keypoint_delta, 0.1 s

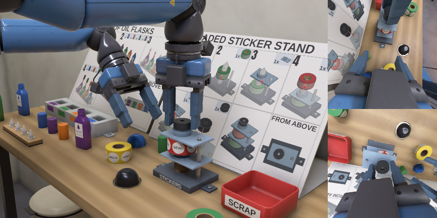R 37 236 694, 0 100 0, -92 0 40, 43. L -49 260 788, 45 74 -49, -73 0 -68, 74. Camera 357, 0 29 96, 100 0 0

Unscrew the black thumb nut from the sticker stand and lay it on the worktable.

R500500500483501497516501503 L500500500503500503497500497
